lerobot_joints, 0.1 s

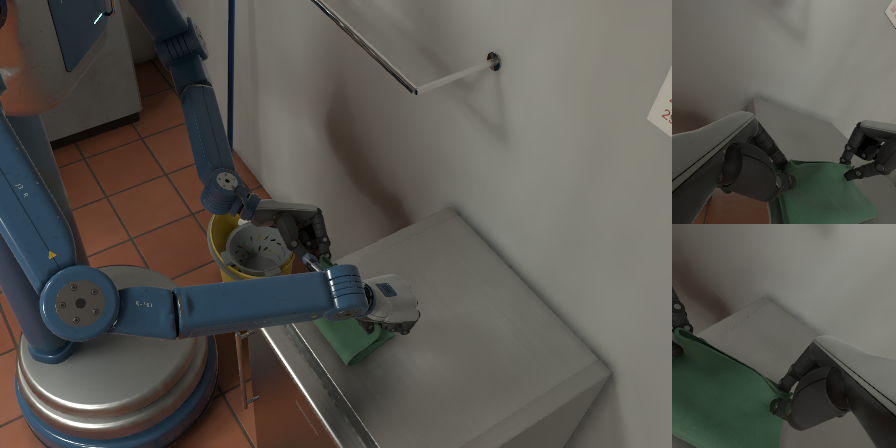R joints 42 33 -57 72 69 -45 -22, 800 -182 896, -4 4 -100, 70 72 0, 0, tips 24 51 177, 28 72 179, 9 64 89, -15 61 80, -31 59 72. L joints 12 19 -64 92 129 55 -21, 651 -52 891, 63 -62 -47, -70 -71 0, 0, tips 20 -53 178, 23 -75 179, 9 -64 90, -14 -61 80, -31 -59 72. Torso joints 634. Camera 846 -1044 2176, -11 65 -75, 98 22 4
{"right_j1.pos": 41.6, "right_j2.pos": 33.2, "right_j3.pos": -56.9, "right_j4.pos": 72.1, "right_j5.pos": 68.9, "right_j6.pos": -45.2, "right_j7.pos": -22.3, "right_grip.pos": 0, "right_thumb_x.pos": 23.6, "right_thumb_y.pos": 50.9, "right_thumb_z.pos": 177.3, "right_index_x.pos": 27.5, "right_index_y.pos": 72.4, "right_index_z.pos": 178.6, "right_middle_x.pos": 9.2, "right_middle_y.pos": 63.7, "right_middle_z.pos": 89.4, "right_ring_x.pos": -14.6, "right_ring_y.pos": 60.9, "right_ring_z.pos": 79.8, "right_little_x.pos": -31.1, "right_little_y.pos": 59.1, "right_little_z.pos": 72.4, "left_j1.pos": 12.1, "left_j2.pos": 19.3, "left_j3.pos": -63.8, "left_j4.pos": 91.9, "left_j5.pos": 129.4, "left_j6.pos": 55.3, "left_j7.pos": -20.9, "left_grip.pos": 0, "left_thumb_x.pos": 20.4, "left_thumb_y.pos": -53.5, "left_thumb_z.pos": 177.9, "left_index_x.pos": 23.2, "left_index_y.pos": -75.4, "left_index_z.pos": 178.9, "left_middle_x.pos": 9.2, "left_middle_y.pos": -63.9, "left_middle_z.pos": 89.5, "left_ring_x.pos": -14.1, "left_ring_y.pos": -60.8, "left_ring_z.pos": 79.8, "left_little_x.pos": -31.4, "left_little_y.pos": -59.0, "left_little_z.pos": 72.4, "t1.pos": 634.1}

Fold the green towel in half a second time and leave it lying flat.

{"right_j1.pos": 41.6, "right_j2.pos": 33.2, "right_j3.pos": -56.9, "right_j4.pos": 72.1, "right_j5.pos": 68.9, "right_j6.pos": -45.3, "right_j7.pos": -22.3, "right_grip.pos": 13, "right_thumb_x.pos": 21.6, "right_thumb_y.pos": 29.9, "right_thumb_z.pos": 177.3, "right_index_x.pos": 22.5, "right_index_y.pos": 99.4, "right_index_z.pos": 179.6, "right_middle_x.pos": 9.2, "right_middle_y.pos": 61.7, "right_middle_z.pos": 101.4, "right_ring_x.pos": -13.6, "right_ring_y.pos": 55.9, "right_ring_z.pos": 88.8, "right_little_x.pos": -30.1, "right_little_y.pos": 58.1, "right_little_z.pos": 79.4, "left_j1.pos": 12.1, "left_j2.pos": 19.3, "left_j3.pos": -63.8, "left_j4.pos": 92.0, "left_j5.pos": 129.4, "left_j6.pos": 55.3, "left_j7.pos": -20.9, "left_grip.pos": 11, "left_thumb_x.pos": 21.4, "left_thumb_y.pos": -34.5, "left_thumb_z.pos": 176.9, "left_index_x.pos": 21.2, "left_index_y.pos": -101.4, "left_index_z.pos": 178.9, "left_middle_x.pos": 9.2, "left_middle_y.pos": -61.9, "left_middle_z.pos": 101.5, "left_ring_x.pos": -14.1, "left_ring_y.pos": -55.8, "left_ring_z.pos": 88.8, "left_little_x.pos": -30.4, "left_little_y.pos": -56.0, "left_little_z.pos": 82.4, "t1.pos": 634.1}
